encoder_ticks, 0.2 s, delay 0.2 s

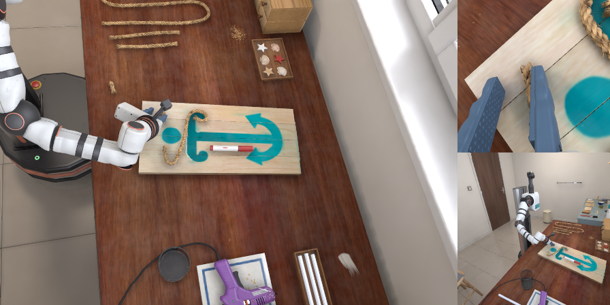R joints 1 51 67 -81 68 -86, 442 -320 38, 42 57 -71, 80 -60 0, 35. Torso joints 717. Camera 386 -831 1065, 22 33 -92, 97 -19 16
2062,2629,2812,1131,2818,1069,35,717

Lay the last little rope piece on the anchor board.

1985,2712,2909,1206,2800,1092,35,717
